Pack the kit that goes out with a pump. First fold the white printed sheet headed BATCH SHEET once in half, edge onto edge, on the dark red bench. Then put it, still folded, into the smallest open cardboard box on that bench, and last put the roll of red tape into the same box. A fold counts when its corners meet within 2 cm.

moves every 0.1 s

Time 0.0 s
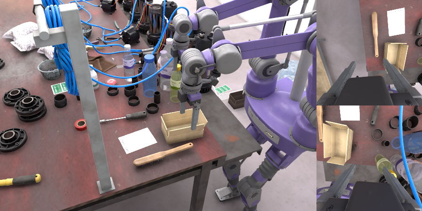C542 R519695516500600500465500594080e619608532 L520687432500600500465500594080e623614446

hold
R499496500 L499496500
R498488499e499490500 L498488499e499489500
R498481499e499480499 L498480499500500501500e499477499
R498479499500500501500e499475499 L498479499e500470499
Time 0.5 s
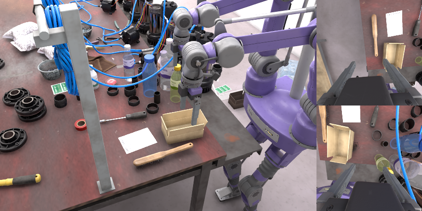C542 R519690516499600500465500594080e618604532 L520681432499600500465500594080e623609446

R499486500500500500500e499478499 L499487500e499474499
R502494501e499487499 L502494501500500499500e499484499
R504501502500500499500 L504501502
hold
hold
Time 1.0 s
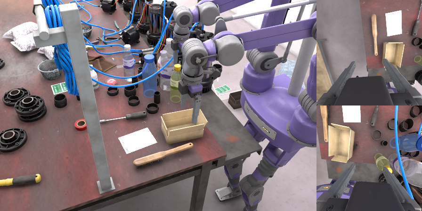C542 R519687516500600499465501594080e618598532 L521678432500600500465500594080e623602446

hold
R497500498500499500500
R490505494500492500500
R484509490500485500500
R481511488500482500500
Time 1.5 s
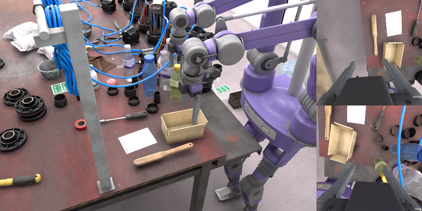C542 R514689513500600499451501587080e614598531 L521678432500600500465500594080e623602446

R480512488500482500500
R480512488500482500500
R480512488500482500500
R481512488500482500500
R481512488500482501500
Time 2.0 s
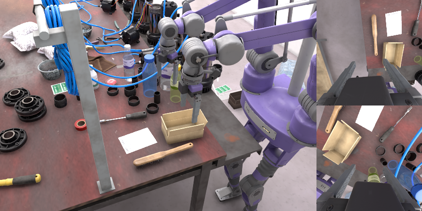C542 R504695507501600500427501568080e600600528 L520678432500600500465500594080e623602446

R480512487500481501500
R479513486500481500500
R478515485500482500500
R478516484500482500500
R478517482500482500500
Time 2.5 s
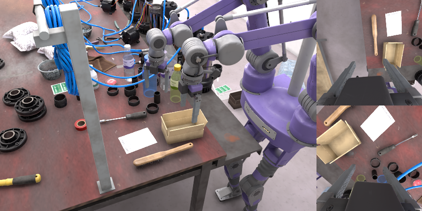C542 R493703500500600500408500538080e586605524 L520678432500600500465500594080e623602446

R478518481500482500500
R478519479500482500500
R480520477500482501500
R483521474500482501500
R485522472500482500500
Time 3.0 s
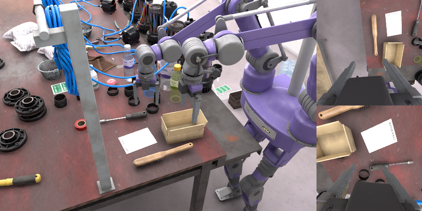C542 R481714488500600501400500505080e572613517 L520678432500600500465500594080e623602446

R487524469500482500500
R487525468499482500500
R487525468499482500500
R488524470500482500500
R489525473500484500500
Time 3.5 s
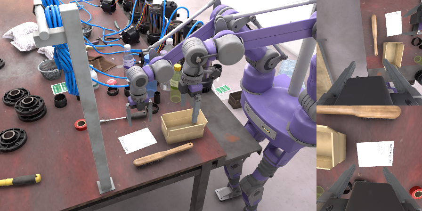C542 R473729469500600501406501467080e560625508 L520678432500600500465500594080e623602446

R490526477500488500500
R492527483500492501500
R493526490500495501500
R496516495
R499505499
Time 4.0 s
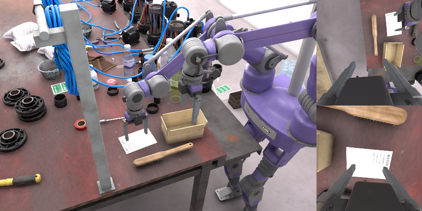C542 R470741463500600501410500457080e554636503 L520678432500600500465500594080e623602446

hold
hold
R500500500
R500503500
R501505500
R501505500499500500500
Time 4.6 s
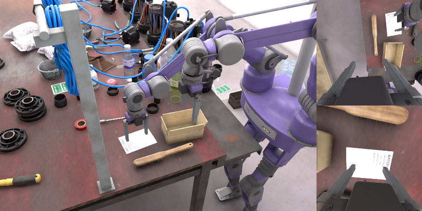C542 R470742463500600501410500457080e554636503 L520678432500600500465500594080e623602446

R501505500
R500506501
R500506501
R501505501
R501505500
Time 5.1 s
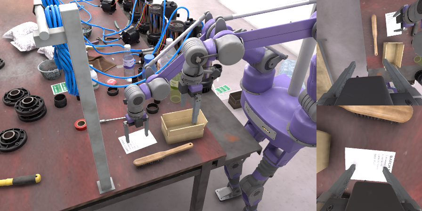C542 R470745463500600500410500457080e553637503 L520678432500600500465500594080e623602446

R500505500
R500504500
R500504500
R500504500
R500504500
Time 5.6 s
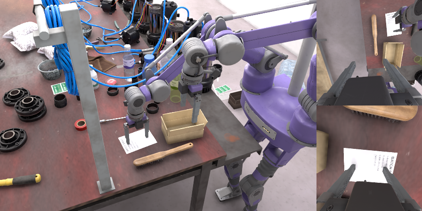C542 R470747463500600500410500457080e552638502 L520678432500600500465500594080e623602446

R500500500
hold
hold
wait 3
R500502500
R500503500500500499495
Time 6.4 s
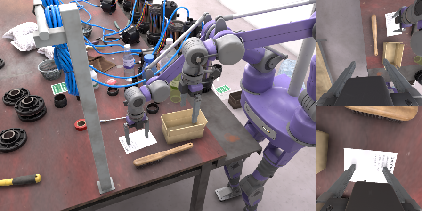C542 R470747463500600500410500457080e552638502 L521678432500600500465500594080e623602446

hold
hold
R500503500500500500500
R500503500500500500495
hold
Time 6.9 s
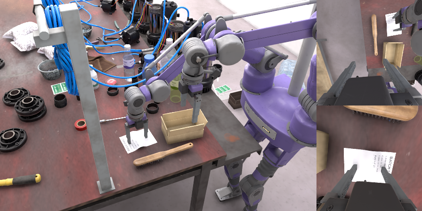C542 R471747463500600500410500457070e552638502 L521678432500600500465500594080e623602446

R499503499500500500494
hold
R500503500500500500492
hold
hold
hold
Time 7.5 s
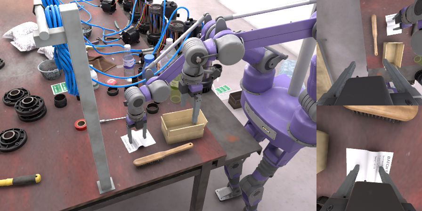C542 R471747463500600500410500457057e552638502 L521678432500600500465500594080e623602446

R499503500500500500493
hold
hold
hold
R500502500500500500494
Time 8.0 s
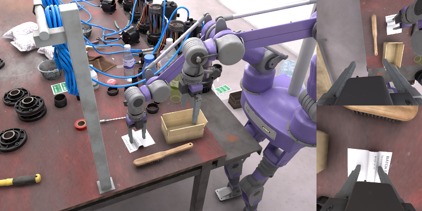C542 R471747463500600500410500457044e552638502 L521678432500600500465500594080e623602446

hold
hold
hold
R500500500
hold
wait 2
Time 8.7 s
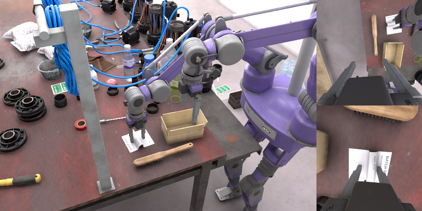C542 R471747463500600500410500457044e552638502 L520678432500600500465500594080e623602446

R500501500500500500510
R500502500
R499502500
hold
R500502500500500500510
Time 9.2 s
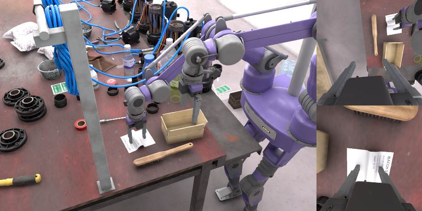C542 R470747463500600500410500457061e552638502 L521678432500600500465500594080e623602446

hold
hold
hold
R500502499500500500509
hold
hold
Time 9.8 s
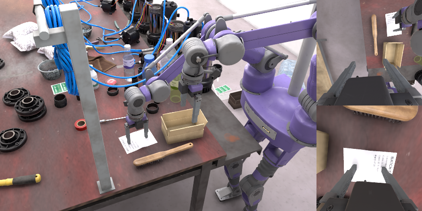C542 R471747463500600500410500457073e552638502 L521678432500600500465500594080e623602446

hold
R499502500500500500507
hold
hold
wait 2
R500499500
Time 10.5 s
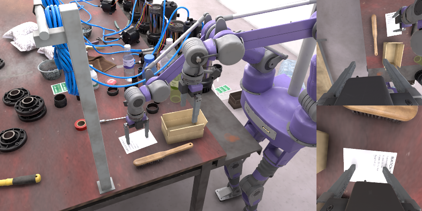C542 R470747463500600500410500457080e552638502 L521678432500600500465500594080e623602446

R500496500
R500492500
R500492500
R500495500
hold
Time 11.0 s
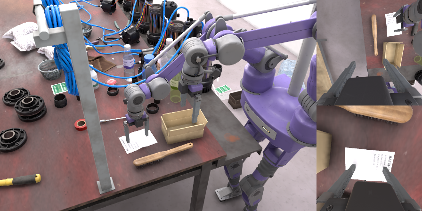C542 R470744463500600500410500457080e553637503 L520678432500600500465500594080e623602446

hold
hold
R501502501
R502504501
R502505501
R501505500
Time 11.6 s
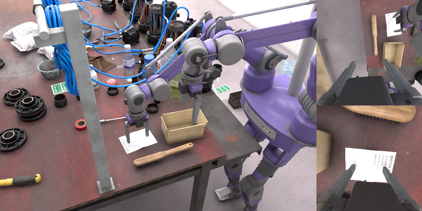C542 R471746463500600500410500457080e553637503 L520678432500600500465500594080e623602446

R500504500
R500504500
R500504500
R500504500
R500500500
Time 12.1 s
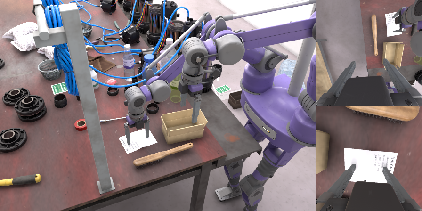C542 R471747463500600500410500457080e552638502 L521678432500600500465500594080e623602446

hold
hold
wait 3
R500502500
R500503500500501500496
hold
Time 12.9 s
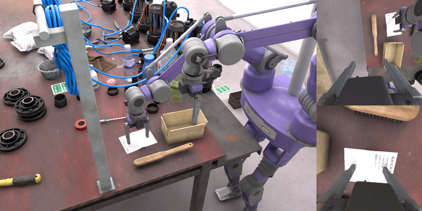C542 R471747463500600500410500457080e552638502 L521678432500600500465500594080e623602446

hold
hold
R500503500500500500494
hold
R499503500500500500494
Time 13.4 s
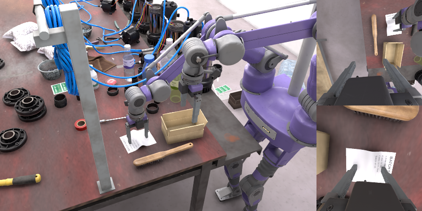C542 R471747464500600500409500458070e552638502 L521678432500600500465500594080e623602446

hold
R499503500500500500493
hold
hold
hold
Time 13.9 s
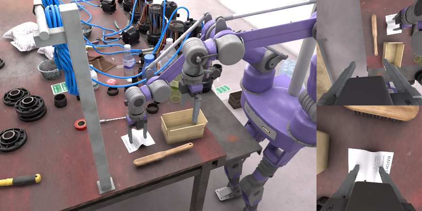C542 R471747463500600500409500458057e552638502 L521678432500600500465500594080e623602446

R500503500500500500493
hold
hold
hold
R500502500500500500494
hold
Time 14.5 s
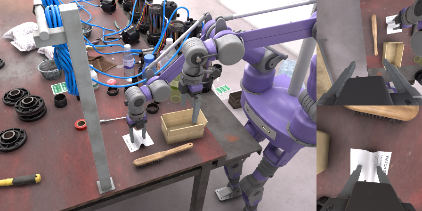C542 R471747464500600500409500458045e552638502 L521678432500600500465500594080e623602446

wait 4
R499502500500500500490
R499503500500500500490
R500503500500500500490
hold
hold
hold
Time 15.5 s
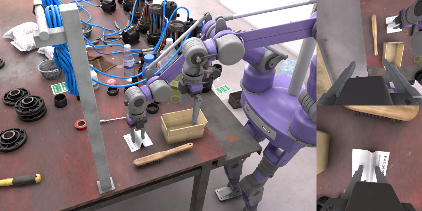C542 R471747464500600500409500458035e552638502 L521678432500600500465500594080e623602446

R499501500500500500493
R499498500
R500495500500500500492
R500492500
R500491500500500500490
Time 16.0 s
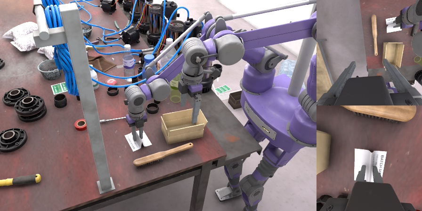C542 R471746464500600500409500458020e553637503 L520678432500600500465500594080e623602446

R500492500500500500490
R500492500500500500495
R500491500500500500495
R500491500 L498501498501502503475
R500492500 L496503496503506509500
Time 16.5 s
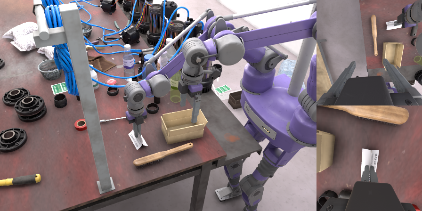C542 R471741464500600500409500458002e554634503 L520678432499600500465500594080e624602445

R500491500 L494504494505509514500
R501490500 L493504493505510516500
R501486499 L493504493505510515500
R501481498499499499500 L493504493505510515500
R502479496496499498500 L493503493505510515500
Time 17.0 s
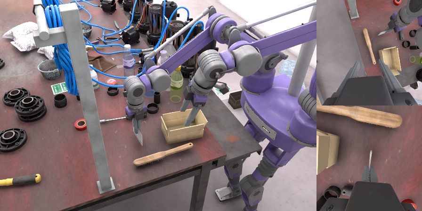C542 R471733463501600499410500457002e556631504 L516680428472595513486483598055e632600446

R505480493493500496500 L494503494505510515500
R508482490490500494500 L494503494504510515500
R510484487487499493500 L494503494504510515500
R511485485485499492500 L494503494505510515500
R511485484485499491500 L494503494505510515500
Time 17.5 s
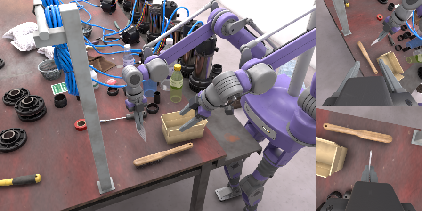C542 R476723457511597479410501456002e558628508 L513682425451582529511473596055e635599445

R511485484485499491500 L495502494505511515500
R511485484484500491500 L495502494505511514500
R512485485484500491500 L495502494505510514500
R511484485484499491500 L495502494505510515500
R511484485485499491500 L496502494505510515500
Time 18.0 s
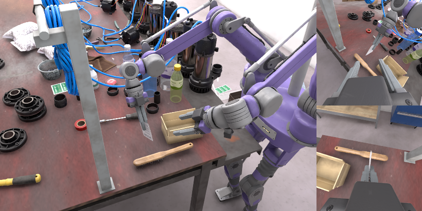C542 R482715448526584452411502454002e557628511 L510683422438562547538471588055e628601440

R511484485485499492500 L496502494505510515500
R512483485484499492500 L496502494505510515500
R511483485484499491500 L496502493505510514500
R511483485485499491500 L496502493505510514500
R511483485485499491500 L497502494505510515500
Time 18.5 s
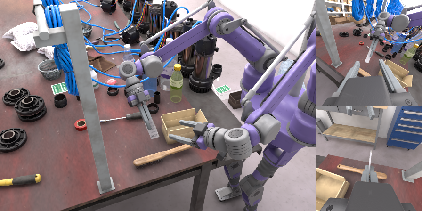C542 R487706441538564433412502452002e555630512 L508684418434541563559476577055e617607430

R511482486484499491500 L498501494505510515500
R510482486484499491500 L498501494505510515500
R510482487485499491500 L497501494505510514500
R511482487485499491500 L497502493505511514500
R511482486484499491500 L498502493505511515500
